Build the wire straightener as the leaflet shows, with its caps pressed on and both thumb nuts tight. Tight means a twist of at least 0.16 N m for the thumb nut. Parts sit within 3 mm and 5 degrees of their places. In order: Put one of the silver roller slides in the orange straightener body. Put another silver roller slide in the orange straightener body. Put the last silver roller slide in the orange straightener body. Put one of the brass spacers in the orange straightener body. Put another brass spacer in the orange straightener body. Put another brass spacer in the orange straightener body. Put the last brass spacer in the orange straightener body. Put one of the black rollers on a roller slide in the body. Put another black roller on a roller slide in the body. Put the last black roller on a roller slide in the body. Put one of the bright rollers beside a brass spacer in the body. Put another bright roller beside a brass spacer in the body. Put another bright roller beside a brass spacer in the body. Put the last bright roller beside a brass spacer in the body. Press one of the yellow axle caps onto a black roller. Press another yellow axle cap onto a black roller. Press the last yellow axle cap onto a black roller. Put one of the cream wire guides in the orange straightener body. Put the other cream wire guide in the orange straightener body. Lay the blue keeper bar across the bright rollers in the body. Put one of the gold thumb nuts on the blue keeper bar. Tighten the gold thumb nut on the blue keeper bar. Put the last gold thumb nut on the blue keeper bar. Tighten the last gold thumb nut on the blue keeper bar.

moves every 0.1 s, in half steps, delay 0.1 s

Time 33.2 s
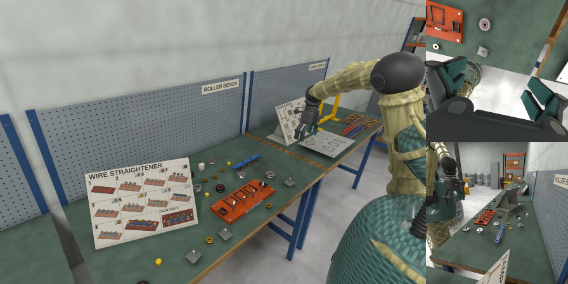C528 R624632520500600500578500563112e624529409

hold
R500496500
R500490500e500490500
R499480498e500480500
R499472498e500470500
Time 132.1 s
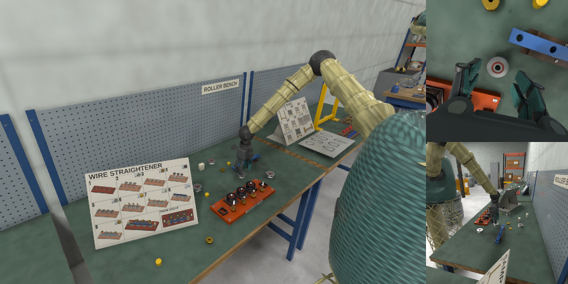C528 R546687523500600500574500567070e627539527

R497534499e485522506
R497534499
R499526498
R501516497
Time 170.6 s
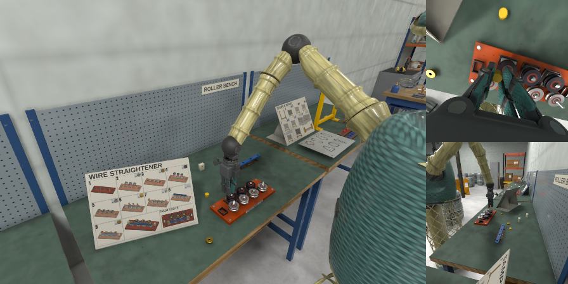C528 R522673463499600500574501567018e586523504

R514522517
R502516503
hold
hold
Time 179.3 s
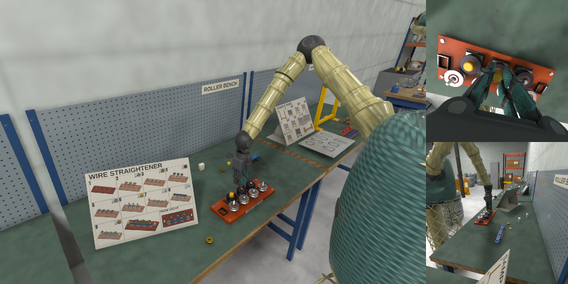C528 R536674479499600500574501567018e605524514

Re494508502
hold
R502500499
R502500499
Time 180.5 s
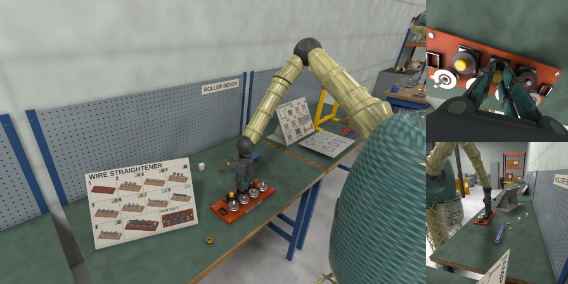C528 R539681478500600500575500567018e603526514

R500522500
R500520500
hold
hold
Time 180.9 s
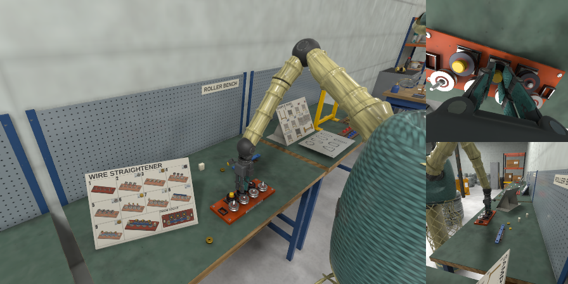C528 R539682478499600501575500567017e600527514

R500512500
R500504500e503506505
R500496500e507502503
R500492500e506496501
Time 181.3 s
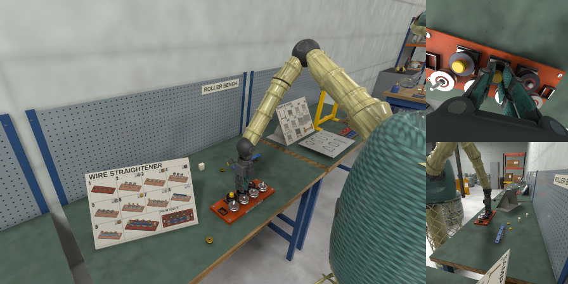C528 R539682478499600500574500567017e601528514

R501490497e504496499
R501492497
hold
hold
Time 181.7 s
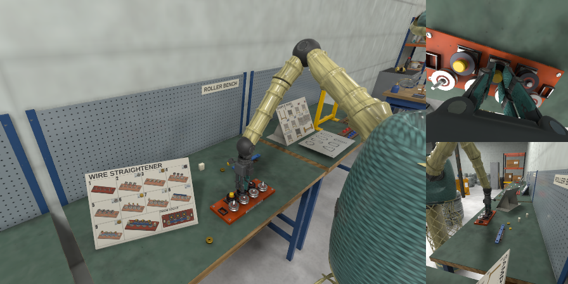C528 R539681478500600500574500567017e602527515

hold
R499502498
R499506498500500500510
R499504498500500500508
R502500499
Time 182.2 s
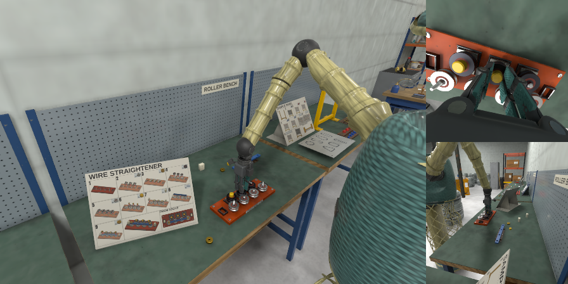C528 R539682478500600500574500567028e601528515

hold
hold
hold
R499476498
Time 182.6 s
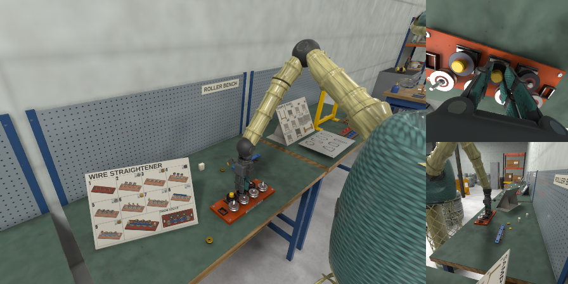C528 R539682478500600500575500567025e601528515

R499452503
R496440522e552476505
R494446548500500500514e563488515
R490472574e552508520
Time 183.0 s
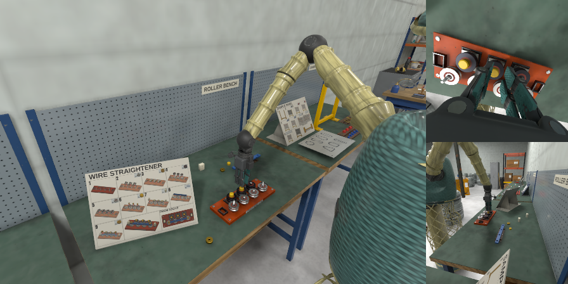C528 R538672482499600500574501567025e608523515

R486502592e539524524
R485516598501500497500e527536525
R485516598e521538524
R486514597e520536522
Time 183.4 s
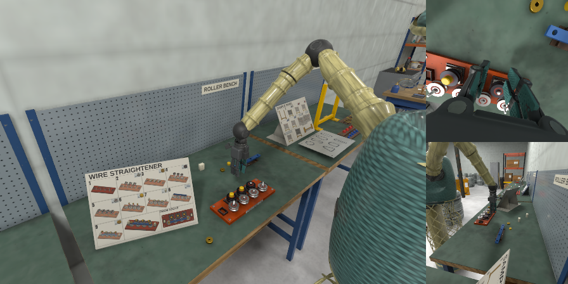C528 R536672502500600499574500567039e618528520

R487516598e516536520
R487516598e512536518
R486516597e507538517
R485514598
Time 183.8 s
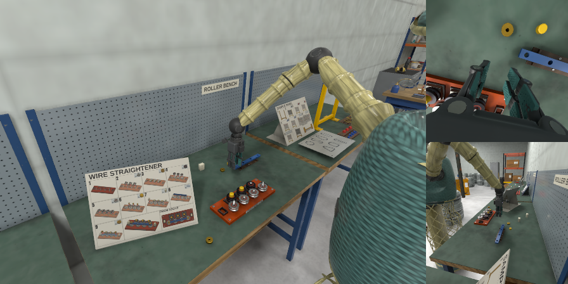C528 R533676524501600499575500567039e622536525

R485514595
R486514597
R485516595e495542513
R487520584
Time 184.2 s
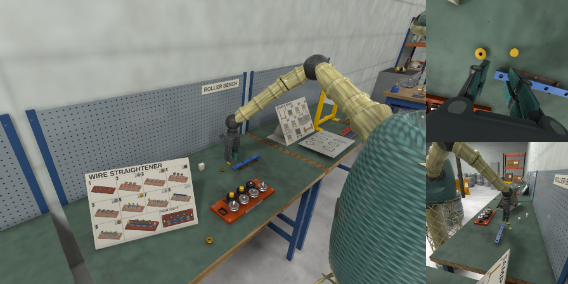C528 R529679545501600499575500567039e621544528

R492526566
R493528536
R497524509
R498512497
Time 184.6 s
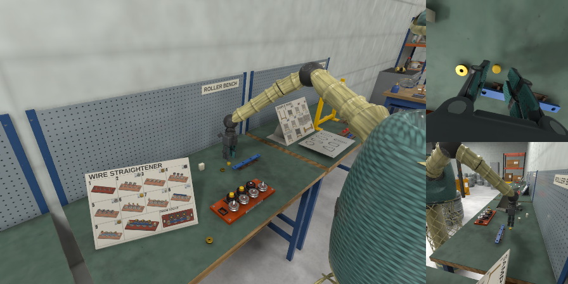C528 R528685558501600499575500567039e618553530

hold
hold
hold
hold
R501514497
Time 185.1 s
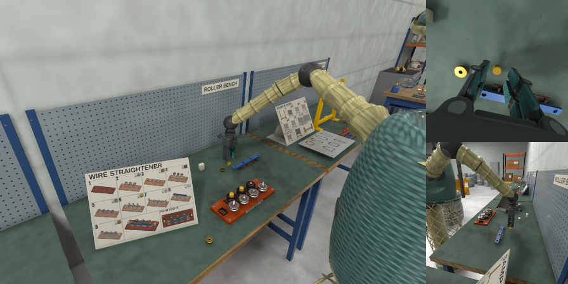C528 R528686557500600500575500567039e617553529

R501528497
R499536498
R499534498e492522503
R501526497
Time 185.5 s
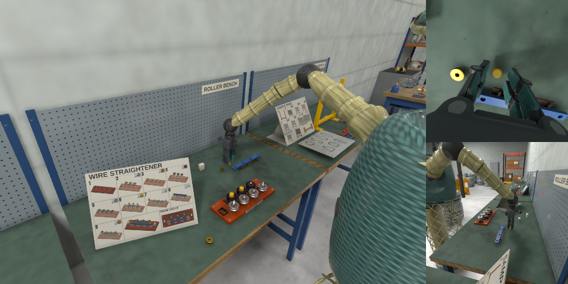C528 R528690557500600500575500567039e615556530

R499514498
R499506498
hold
hold
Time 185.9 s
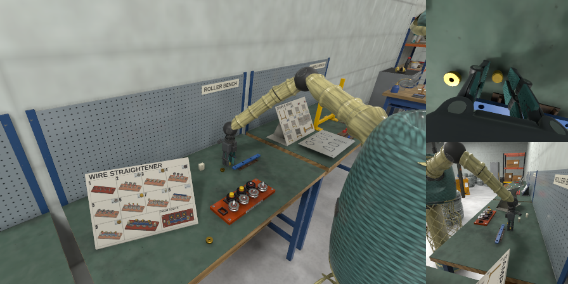C528 R528696557500600500575500567039e614559530

R500498500500500500472
hold
hold
R501498497
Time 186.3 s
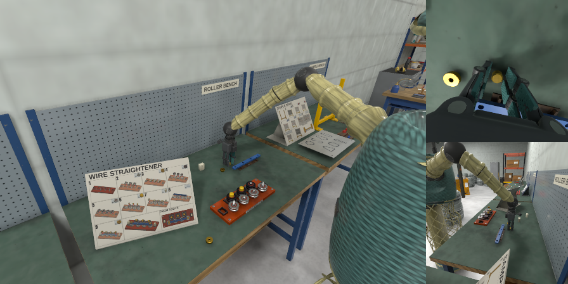C528 R528696557500600500575500567021e614559530

hold
hold
hold
R499476496500500500490
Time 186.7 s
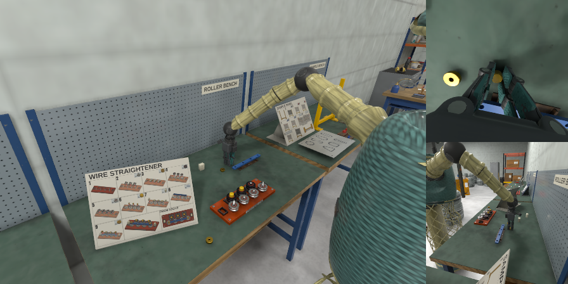C528 R528695557500600500575500567018e614559530

R502450489
R510430469e537454497
R519426450e545448496
R526436431e543446492
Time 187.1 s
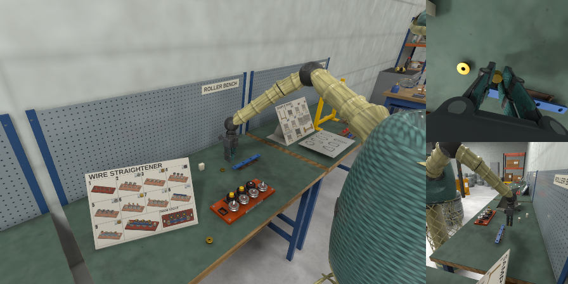C528 R529684553500600500575500567018e619552529

R528452418
R533468410
R533478407e524462489
R534488404e519468489
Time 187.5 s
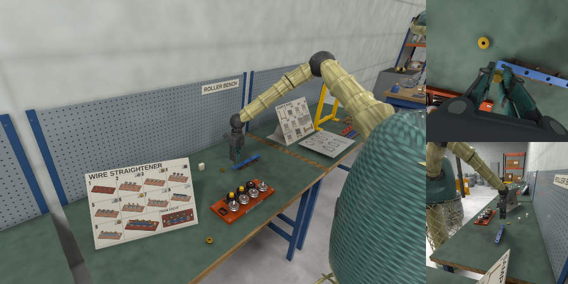C528 R536675535499600501575500567018e627540527

R535492403e512470489
R535494403e507468488
R535496403e501470487
R535496403e497470485
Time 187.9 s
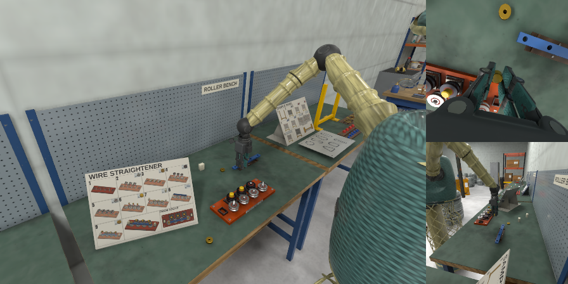C528 R543673514500600501575500567017e630533524

R534496404e493472486
R531502414e485480489
R525512430e477488491
R516520455e478500496
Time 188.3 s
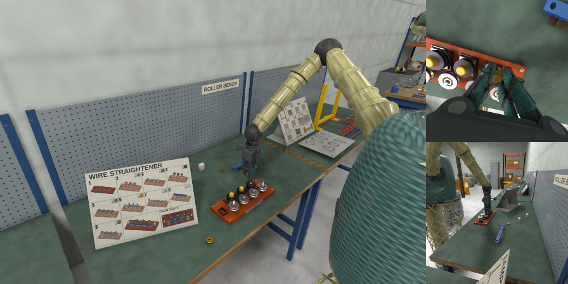C528 R551673495500600501575500567017e628527521

R507522478e484508501
R503514493
hold
hold
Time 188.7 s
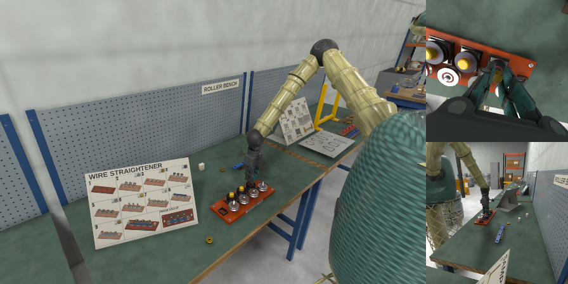C528 R552677491500600500575500567017e624528521

hold
hold
hold
R500512500
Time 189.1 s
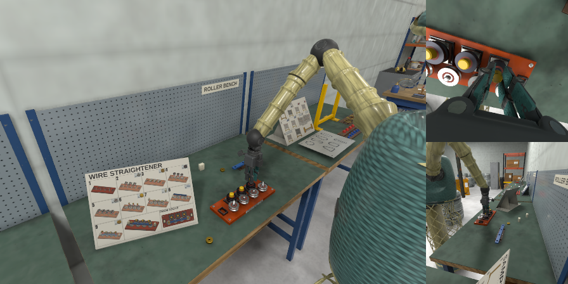C528 R552677491500600500575500567017e624528521

R501524497
R501528497
R499524498
R499526498
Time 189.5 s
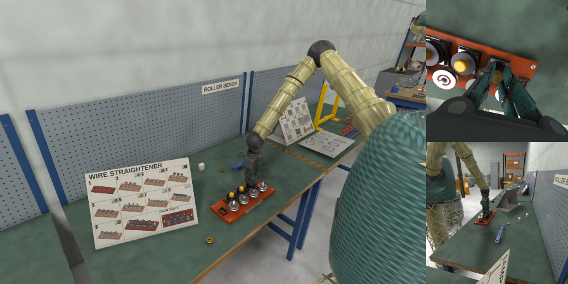C528 R552680490501600500574499567018e621529521

R500520500
R500518500
R500518500500500500500
hold
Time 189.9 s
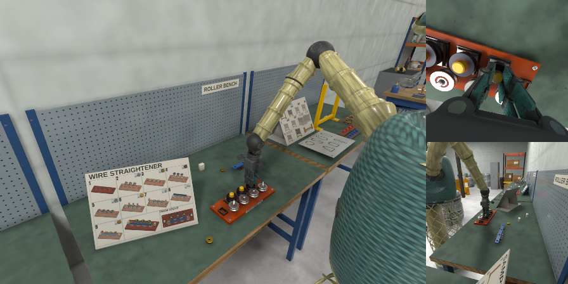C528 R552682490500600500574500567017e619530521

hold
R500510500e501510504
R500502500
R500496500
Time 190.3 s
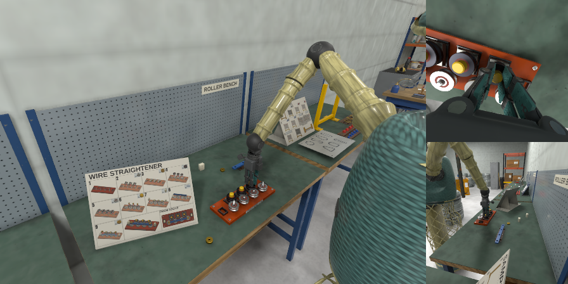C528 R552682490500600500574500567017e620530521

R499492498
hold
R499492498
hold
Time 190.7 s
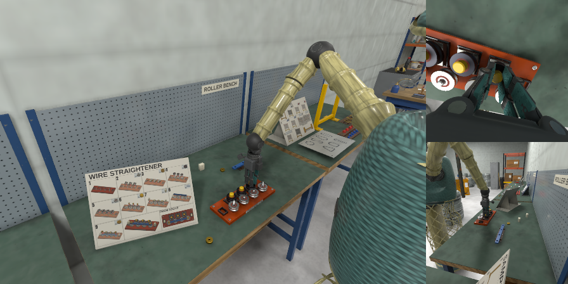C528 R552682490500600500574500567017e620530521

hold
hold
R499502498
R501506497500500500510
